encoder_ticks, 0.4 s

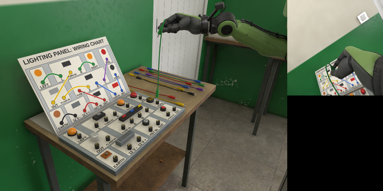R joints -20 21 136 -30 89, 466 -167 1172, 72 64 -28, 69 -68 22, 1, tips 16 36 124, 16 57 126, 7 45 63, -10 43 56. Torso joints 869. Camera 305 639 1332, 24 -85 -47, -96 -28 1
1820,2282,3592,1710,3061,1,16,36,124,16,57,126,7,45,63,-10,43,56,869

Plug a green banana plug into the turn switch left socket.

1820,2283,3592,1710,3061,0,18,50,119,19,42,121,7,45,63,-10,43,56,869
